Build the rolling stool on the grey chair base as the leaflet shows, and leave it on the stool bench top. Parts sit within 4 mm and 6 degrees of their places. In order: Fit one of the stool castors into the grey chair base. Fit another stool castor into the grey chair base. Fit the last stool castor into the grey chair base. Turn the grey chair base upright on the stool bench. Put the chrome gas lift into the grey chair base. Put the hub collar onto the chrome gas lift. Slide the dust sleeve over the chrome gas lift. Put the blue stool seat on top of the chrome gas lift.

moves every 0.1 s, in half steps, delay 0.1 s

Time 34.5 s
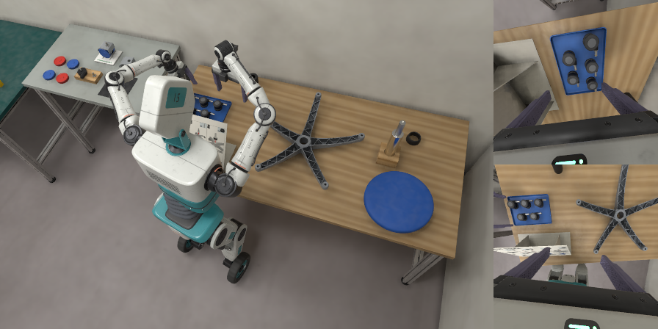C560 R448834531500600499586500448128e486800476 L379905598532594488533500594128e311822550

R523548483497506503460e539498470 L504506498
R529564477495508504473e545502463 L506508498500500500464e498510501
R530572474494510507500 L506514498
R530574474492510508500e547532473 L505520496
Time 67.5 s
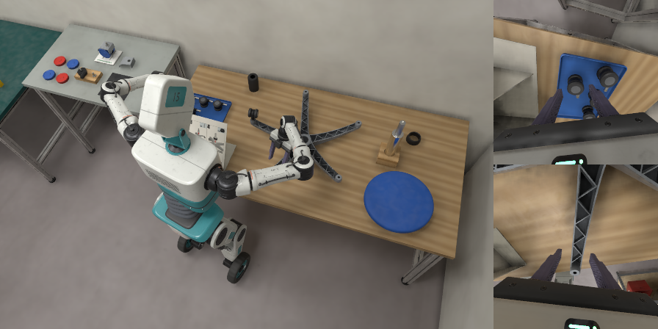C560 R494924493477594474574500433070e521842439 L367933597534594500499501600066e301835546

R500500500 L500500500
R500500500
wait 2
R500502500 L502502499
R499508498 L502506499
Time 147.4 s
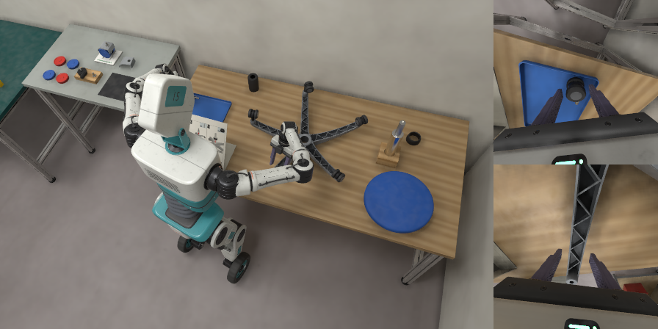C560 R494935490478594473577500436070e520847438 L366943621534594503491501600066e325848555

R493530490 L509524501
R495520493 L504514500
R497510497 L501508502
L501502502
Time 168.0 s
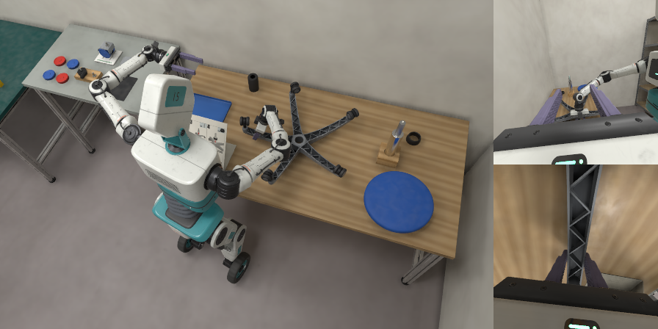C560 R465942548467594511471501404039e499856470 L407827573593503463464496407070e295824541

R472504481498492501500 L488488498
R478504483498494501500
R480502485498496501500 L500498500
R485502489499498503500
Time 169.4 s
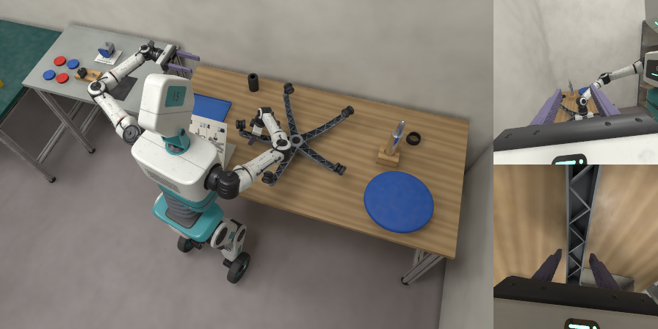C560 R460942544466594508477500403071e500856469 L405825573593500463463500407070e294825539

hold
hold
R502496499
R504490498
R508476499
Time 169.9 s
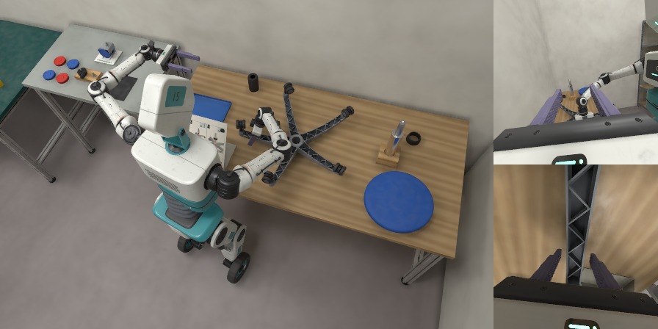C560 R460942544466594508476500403071e501856469 L405825573593500463463500407070e294825539

R514462496
R520450496
R520444496
R520438496
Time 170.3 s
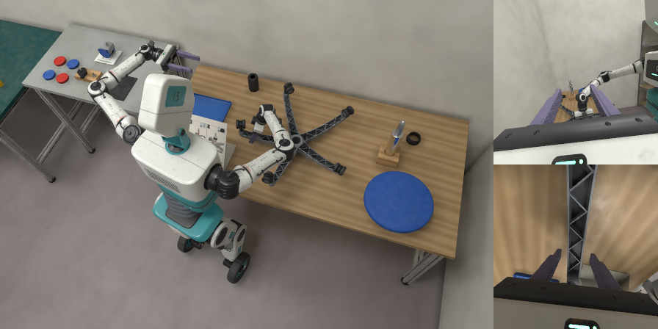C560 R463932543466594509476500403071e505851466 L405825573593500463463500407070e294825539

R519434494e519462489
R519426494
R517420495
R513416499
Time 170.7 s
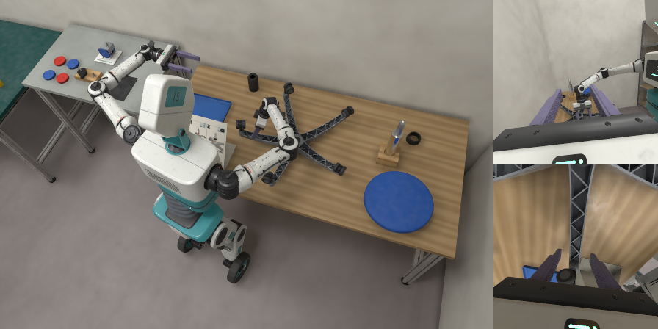C560 R468917542466594509476501403071e509842463 L405825573593500463463500407070e294825539

R503416501499500503500
R485426504499502503500e500462504
R463438509500504504500
R442446516501504506500
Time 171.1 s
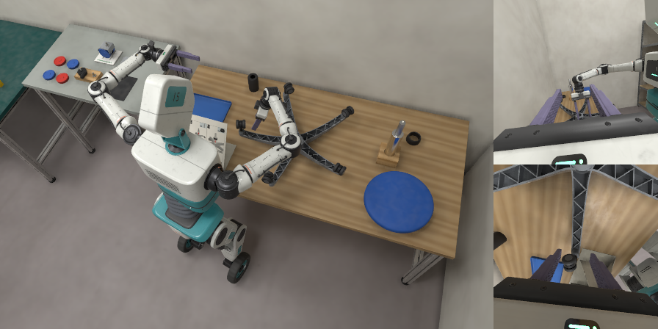C560 R467901542465593509476500403071e510836463 L405825573593500463463500407070e294825539

R431448521502506506500
R428450520502506506500
R430452519502506506500
R430452519502506506500
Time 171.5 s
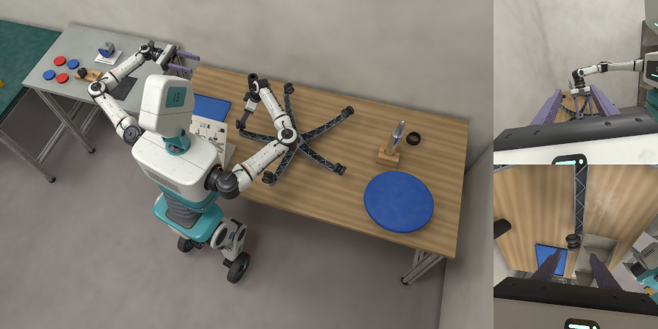C560 R453889546462592511471500404071e506832468 L405824573593500463463500407070e294826539

R430452519501506508500e475476524 L500500500
R429452522501506508500
R427452523502506506500
R434456519502506506500
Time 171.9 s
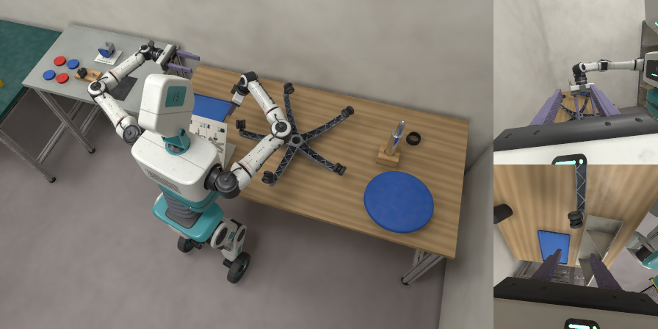C560 R438878551458590514467500406071e500826474 L405824573593500463463500407070e294825540

R449462518502506506500
R468476512
R483486505
R494494502501500502500
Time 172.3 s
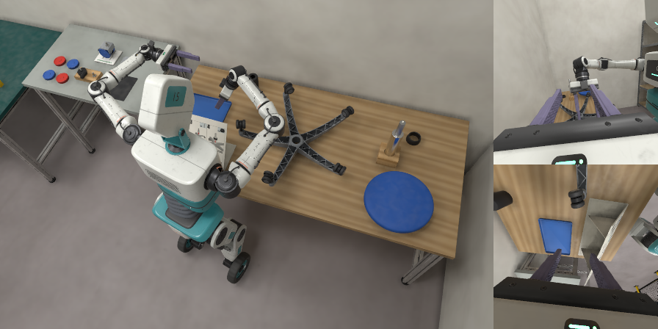C560 R426870555456588517463500407071e493823479 L405825573593500463463500407070e294825539

hold
hold
hold
hold
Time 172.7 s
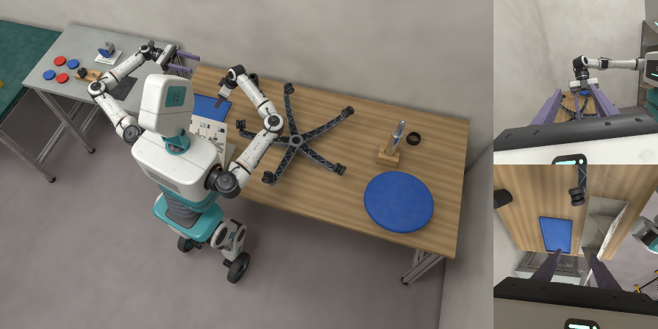C560 R425870555456588517463500407071e493823479 L405824573593500463463500407070e294825539

B499500504
B498500511
B496500518
B494500526
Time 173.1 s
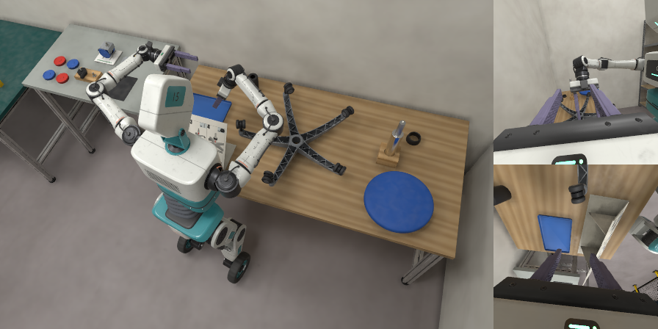C560 R423870555455588516466500406071e492823480 L402824572594500465465500406070e292825538

R497500499 L497500499 B492500533
B491500540
B490499546
R498500501 L498500501 B488499552
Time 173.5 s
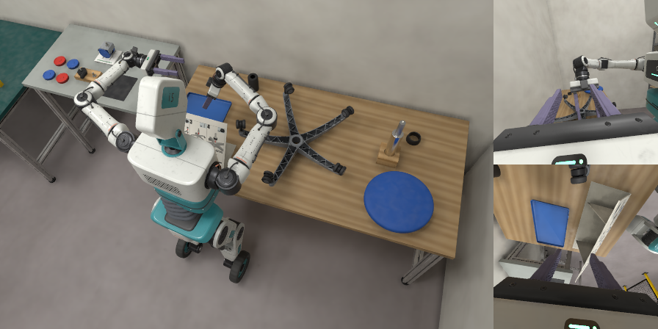C560 R408870555454588511476500403071e486823488 L385825570597500475475500403070e281825525

B487499558
B486499563
B485499568
B484499572
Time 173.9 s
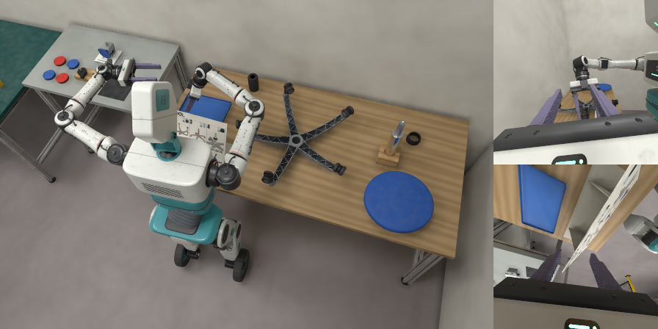C560 R383870551453588502494499400071e473823499 L358825562600500494494500400070e265825499

B483499575
B483499577
B482499579
B482499581
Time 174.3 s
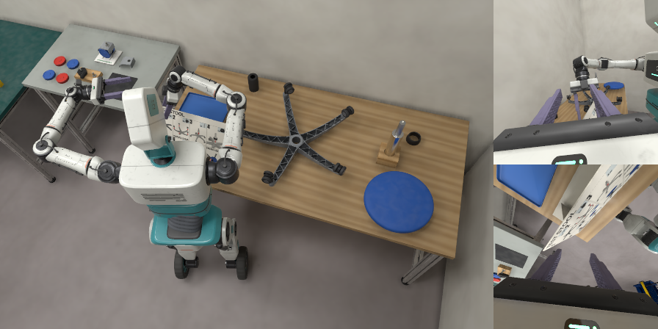C560 R354870540453588491518499402071e454823510 L327825544599500517517500401070e251825462

L500498498 B482499582
B482498581
R500500500 L500500500 B482498580
B482499579
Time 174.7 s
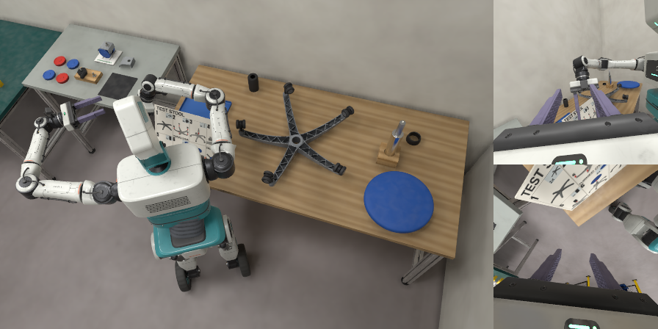C560 R326870520457588480542499409071e431823517 L299824518591500541541500409070e246825420

B483499577
B483499574
B484499570
B485499566
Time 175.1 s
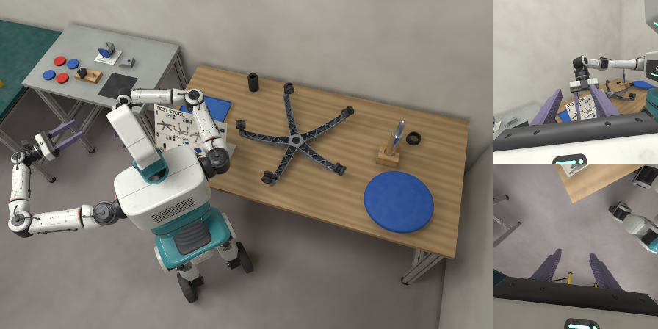C560 R304870493464588469564500423071e403823517 L278824484577500564564500423070e254825370

L502500501 B487499561
B488499556
B489500550
B490500544
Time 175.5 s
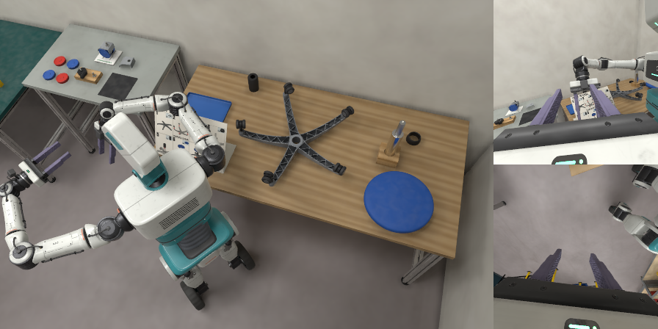C560 R294870475469588464575500434071e390823514 L270825462566500575575500434070e263825349

B491500538
R501500502 B493500531
L501500502 B495500523
R500500503 L500500503 B497500515
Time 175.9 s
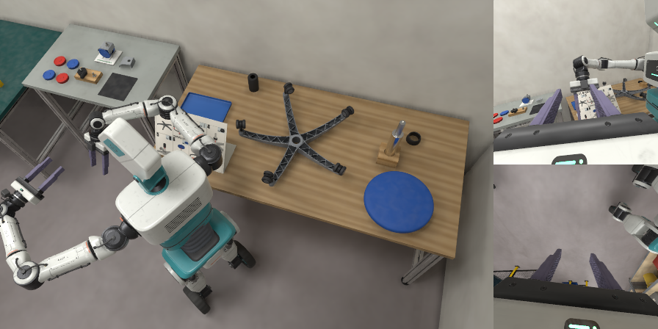C560 R289870461473588461582500443071e379823510 L267824445558500582582500442070e273825331

R501500504 L501500504 B498500508
B497500503
B490500500
B480500500
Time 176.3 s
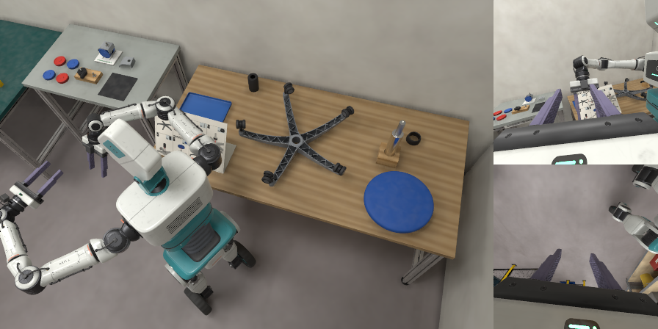C560 R289870458474588460583500445071e377823509 L267825442556500583583499444070e276825326

B470500500
B460500501
B452500501
B445500501
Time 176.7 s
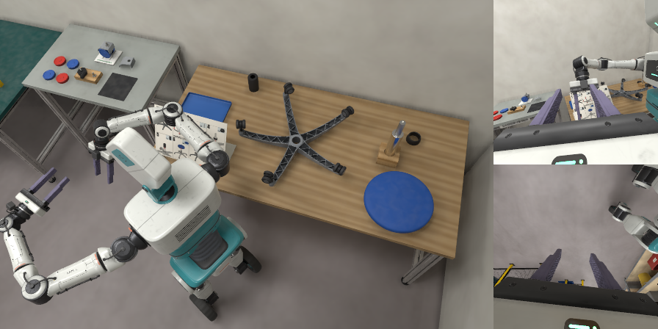C560 R299870448474588460583499445071e386823500 L277825432556500583583499444070e285825318

B440500501
B436500501
B434499501
B434499501
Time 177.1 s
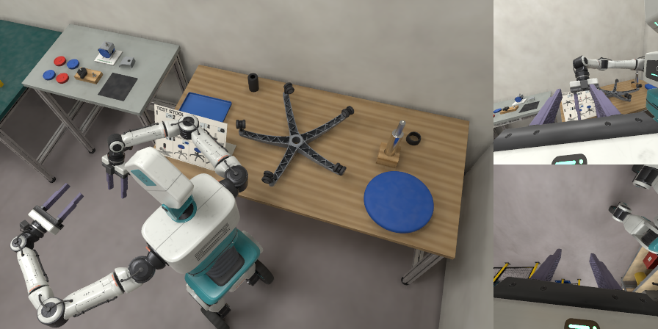C560 R322870426474588460584500445071e410823477 L300824410556500583583500444070e309825294

B436500501
B439500501
B444500501
B450500501
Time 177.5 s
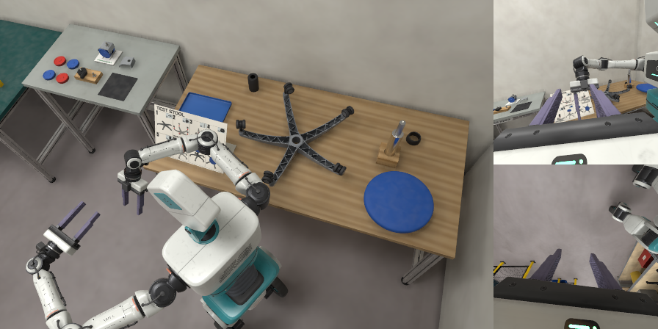C560 R339870409474588460584500445071e425823462 L318824393555500583583500445070e325825279

B457500501
B466500500
B475500500
L498502504500500500500 B485500500
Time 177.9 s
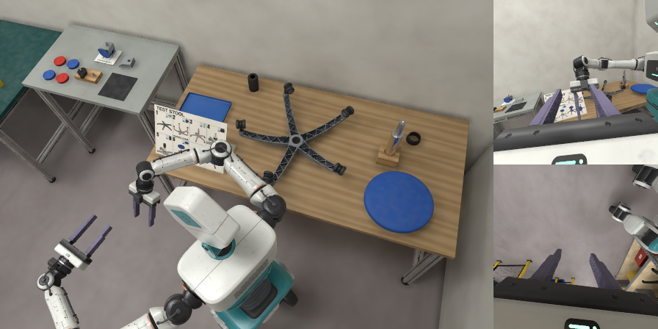C560 R352870396474588460584500445071e439823449 L331824380555500583583500445070e340825265

hold
hold
B500500500
B499500497
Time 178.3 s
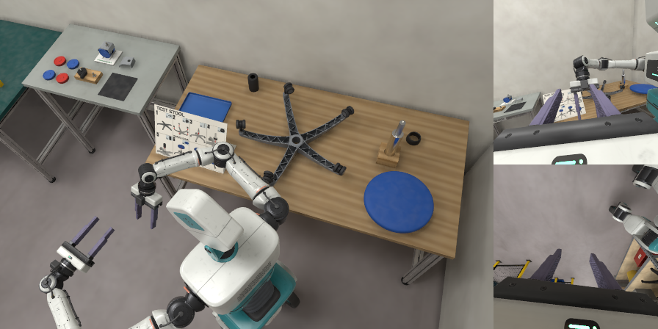C560 R354870395474588460584500445071e442823446 L332825379555500583583500445070e342825263

B499500490
B499500481
B500500472
R501500502 L501500502 B500500463
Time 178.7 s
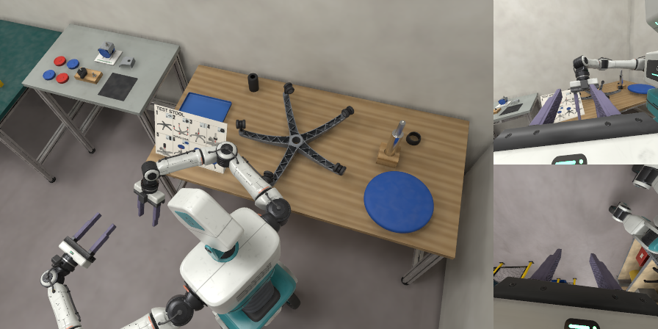C560 R357870399473588461581500442071e445823447 L334825384559500581581500441070e340825266

B500500455
R501500502 L501500502 B500500448
L501500501 B500500441
B500500435
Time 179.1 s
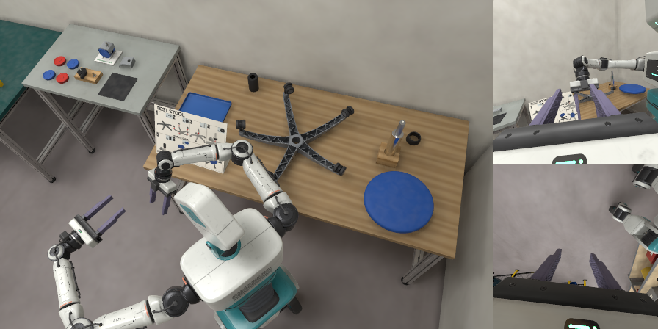C560 R367870414467588466572500431071e460823448 L343824402570500572572500430070e332825283

R501500501 L501500501 B500500431
B500500427
B500500423
B500500421
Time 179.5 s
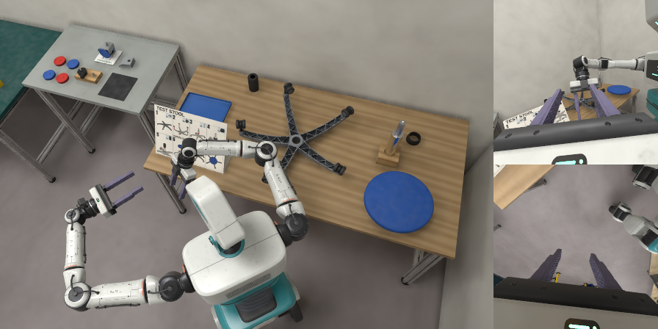C560 R387870432460588473555500417071e484823445 L360825426584500554554500416070e324825312

B500500420
B500500421
B500500422
B500500424
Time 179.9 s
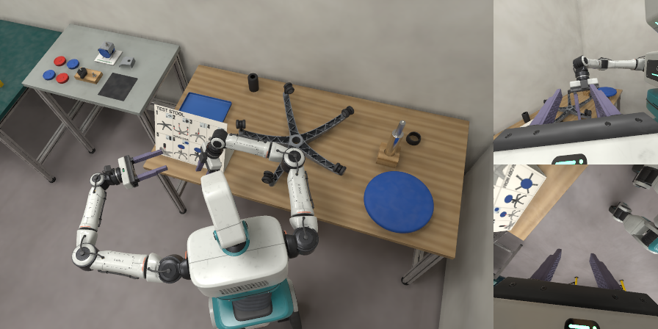C560 R416870449455588485530500405071e516823433 L389825450596500529529500404070e323825354

B500500427
B500500431
B500500436
B500500442
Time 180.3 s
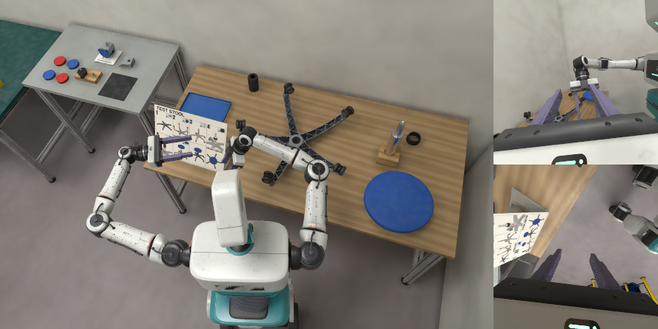C560 R439870455453588494511500401071e532823422 L412825462599500510510500401070e328825377

B500500449
B500500457
R498500500 B500500465
L498500500 B500500473
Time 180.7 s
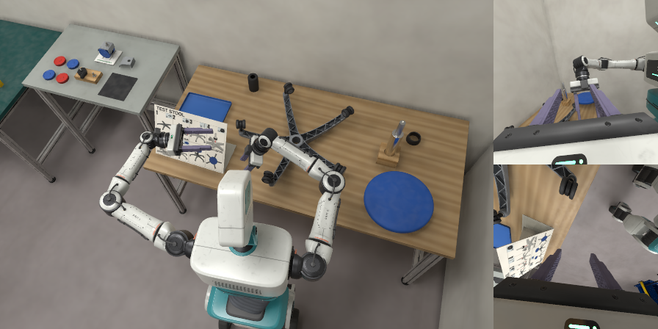C560 R458870457452588502495500400071e547823408 L433825468600500494494500400070e338825401

B500500482
R498500500 B500500491
L496500500 B503500497
B511500499
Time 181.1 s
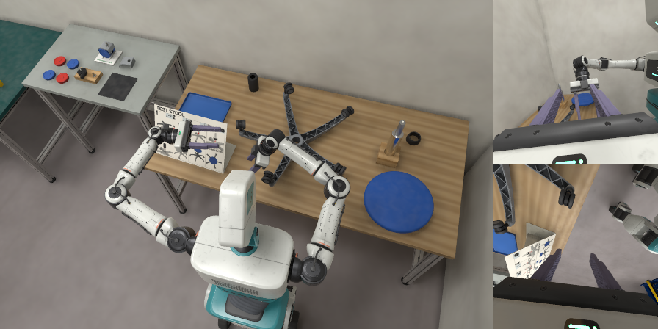C560 R462870457452588504492500400071e549823405 L438824469600500491491500400070e340825405

B523500498
L502502504 B535500497
B545499495
B552499494
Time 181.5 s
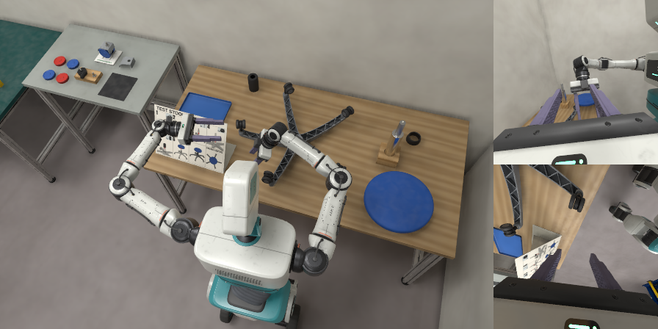C560 R467870471453588504491500400071e553823418 L442824483600500490490500400070e345825420

B558500494
B562500494
B564500494
R500500500 B563500493
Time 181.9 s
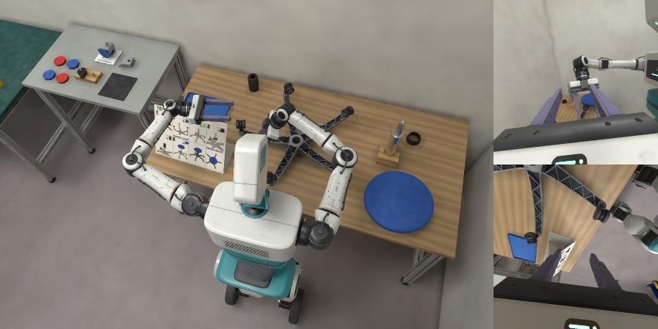C560 R475870494453588505489500401071e560823436 L451824506599500489489500401070e351825441

B561499493
B557499494
B551500495
B542500496
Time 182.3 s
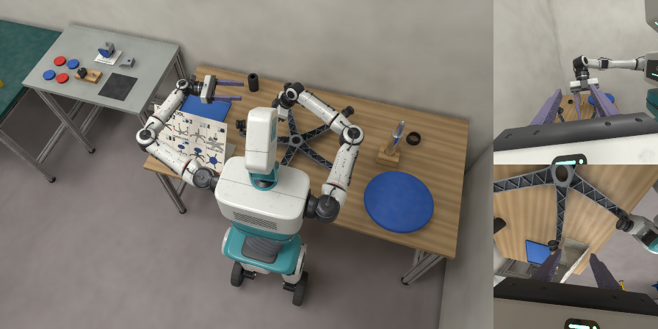C560 R486870519453588506487500401071e569823460 L462825532599500486486500401070e361825470

B533500497
B523500498
B511500499
hold
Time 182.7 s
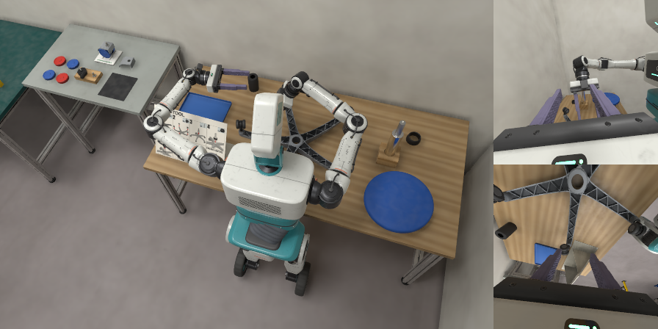C560 R491870532453588506486499401071e574823474 L467825545599500485485500401070e366825486

hold
hold
hold
hold
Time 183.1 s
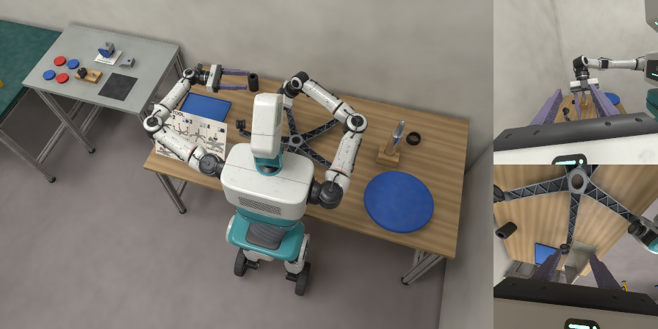C560 R491870531453588506486500401071e574823474 L467824544599500486486500401070e366825486

hold
hold
R500506500 L500506500
R500520500e500520500 L500520500e500518500
R500536500e500536500 L500536500e500538500
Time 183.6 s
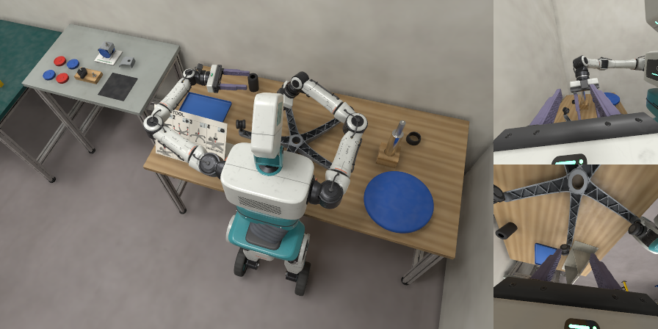C560 R491872532453588506486500401071e575825474 L467827544599500486486500401070e366827486

R500542500e500542500 L500542502e500544500
R500536500e500538500 L500536500e500538500
R500524500e500528500 L500524500e500528500
hold
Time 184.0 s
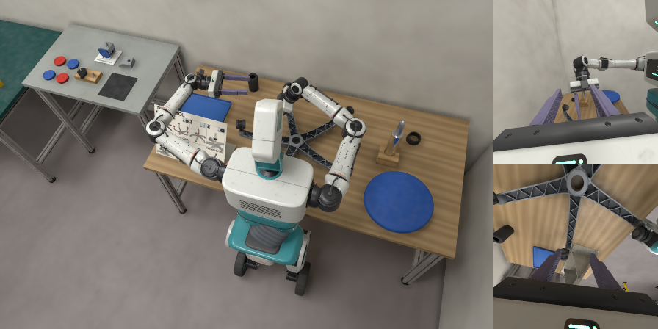C560 R491880532453588506486500401071e575833474 L467834545599500486486500401070e366835486

L500502500
hold
hold
hold
R498504500
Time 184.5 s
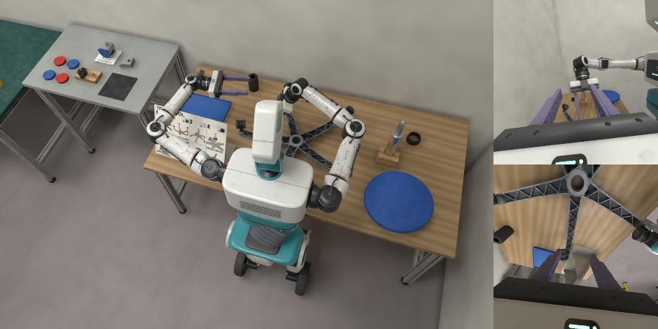C560 R491880532453588506486500401071e575833474 L467835545599500486486500401070e366835486

R496512503
R495530507
R492550512
R488566514500502500500
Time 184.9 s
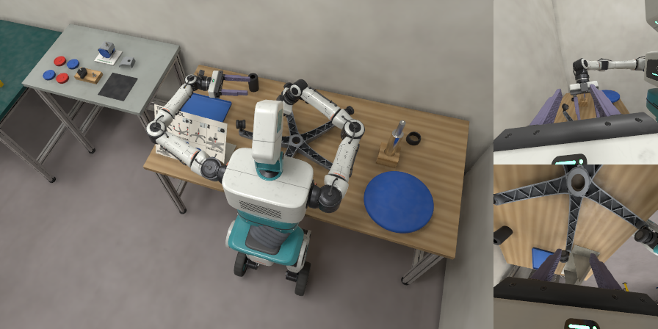C560 R489886533453588506486500401071e573837475 L467835545599500486486500401070e366835486

R486574515
R485578517
R483580517e477536508
R485580517502502500500
